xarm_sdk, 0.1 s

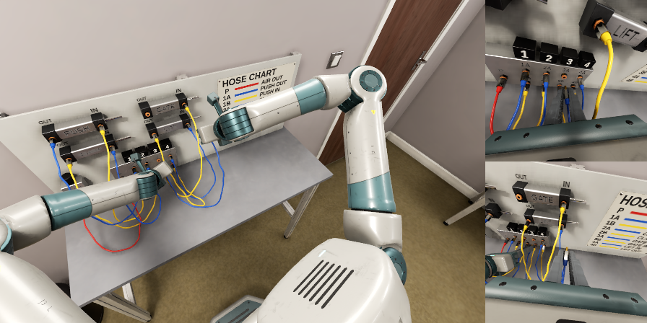R 652 -103 333, 70 -1 -71, -1 -100 0, 14. L 745 71 142, 70 -30 -65, -1 -91 41, 14. Base. Camera 111 124 868, 54 -38 -75, -52 -85 6
right.set_servo_cartesian([652.0, -102.9, 333.3, -179.8, -44.8, -0.9])
right.set_gripper_position(96)
left.set_servo_cartesian([744.9, 71.1, 141.7, 147.8, -40.3, 21.4])
left.set_gripper_position(96)
base.move(0.0, 0.0, 0.0)

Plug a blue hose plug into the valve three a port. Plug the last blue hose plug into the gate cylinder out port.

right.set_servo_cartesian([652.1, -102.8, 333.4, -179.8, -44.8, -0.9])
right.set_gripper_position(0)
left.set_servo_cartesian([762.3, 71.6, 143.6, 147.9, -39.7, 21.4])
left.set_gripper_position(2)
base.move(0.1, 0.0, 0.0)
